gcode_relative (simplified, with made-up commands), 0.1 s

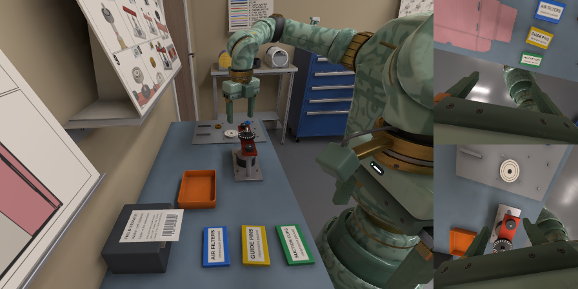R 459 -199 146, 1 0 -100, -87 -48 -1, 71. L 346 272 188, 0 0 -100, 0 -100 0, 110. Base. Camera 531 438 434, 2 -85 -53, -100 1 -4

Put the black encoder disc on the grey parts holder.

T1 G91 G1 X-3.8 Y22.7 Z4.6 A0.2 B0.2 C-9.1 S72.9
